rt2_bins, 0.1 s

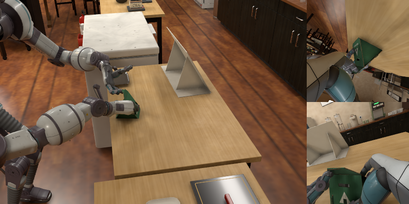R 713 21 805, -8 74 -67, 99 11 0, 47, tips 22 12 153, 22 103 154, 9 56 79. L 690 125 919, 88 -40 26, 18 78 60, 119, tips 21 14 152, 31 -122 155, 5 -131 154. Base. Camera 1062 -1297 1674, -14 84 -52, 99 15 -3

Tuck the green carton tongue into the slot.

0 128 128 128 128 128 128 186 128 128 128 128 128 128 128 128 128 128 131 128 123 139 128 1 128 128 128 128 128 128 128 128 128 128 128 128
